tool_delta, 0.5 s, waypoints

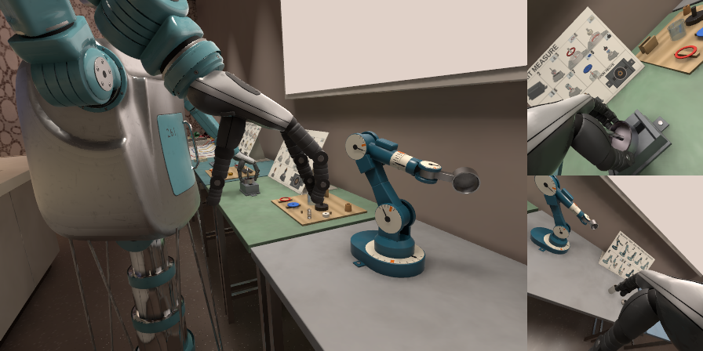R -7 101 341, 0 100 0, 100 0 -2, 96, tips 15 -12 123, 21 106 124, 4 106 125. L -96 349 1425, 0 100 0, -95 0 -32, 48, tips 16 -13 125, 21 -76 125, 4 -75 125. Base. Camera 1264, -2 23 97, 100 7 0

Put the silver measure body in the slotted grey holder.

L503500498500500500502t500502500i500499500m500499500 B500500500
